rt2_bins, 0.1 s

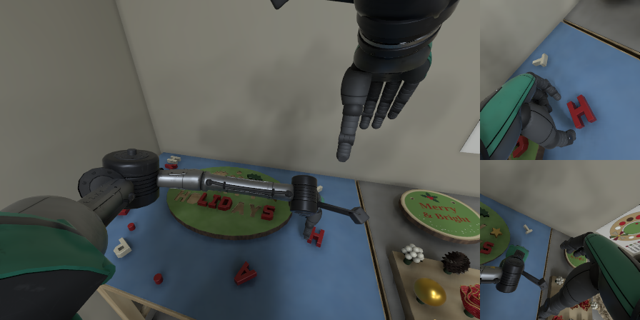R 425 67 381, 0 0 -100, 100 0 0, 96, tips 15 -12 123, 21 106 124, 4 106 125, -13 107 122, -28 104 102. L 527 111 45, 0 0 -100, -100 -7 0, 37, tips 15 -11 125, 15 -83 125, 7 -44 74, -10 -40 66, -21 -39 59. Base. Head 33 29. Camera 113 50 521, 69 48 -55, 55 -84 -5

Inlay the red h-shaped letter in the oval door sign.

0 128 128 128 128 128 128 0 128 128 128 128 128 128 128 128 128 128 128 128 128 128 128 128 125 124 128 128 128 146 128 131 128 128 125 128 128 128 128 128 128 128 128 128 128 128 128 128 128 128
